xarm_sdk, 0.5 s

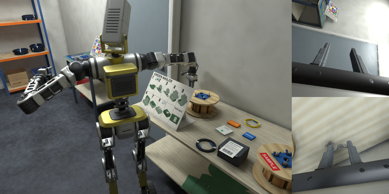R 284 -684 872, 0 0 -100, 100 -2 0, 33. L 419 394 1129, 91 -41 0, 0 0 100, 50. Base. Camera -1119 223 1620, 84 -29 -46, -34 -94 -2
right.set_servo_cartesian([284.3, -684.1, 871.8, -179.9, 0.1, 88.7])
right.set_gripper_position(252)
left.set_servo_cartesian([418.7, 393.6, 1128.6, 90.1, 0.0, 66.1])
left.set_gripper_position(385)
base.move(0.0, 0.0, 0.0)

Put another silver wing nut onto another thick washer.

right.set_servo_cartesian([264.3, -680.1, 922.0, -179.9, -0.1, 108.4])
right.set_gripper_position(5)
left.set_servo_cartesian([418.5, 393.6, 1128.4, 90.1, 0.0, 66.1])
